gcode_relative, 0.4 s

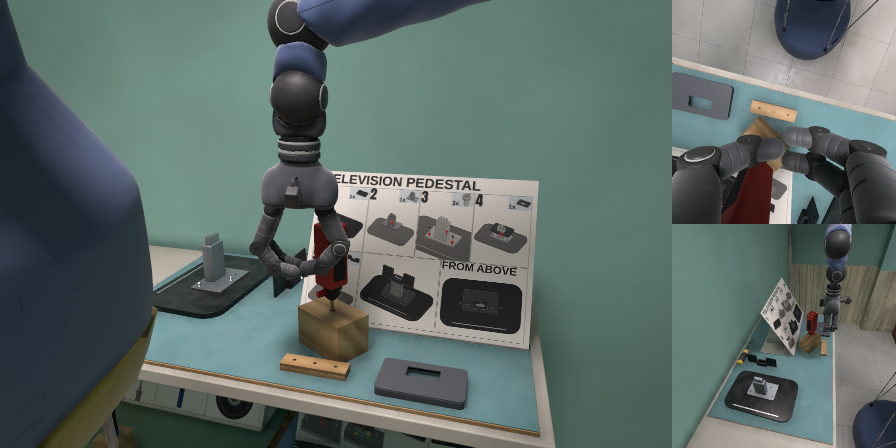R 572 -189 994, 1 3 -100, -1 100 3, 0, tips 0 -11 158, 15 8 159, -15 8 159. Base. Camera -117 -339 1290, 95 13 -29, 13 -99 -1

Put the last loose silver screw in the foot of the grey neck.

G91 G1 X39.7 Y53.7 Z51.4 A0.5 B0.0 C21.7 S0.0
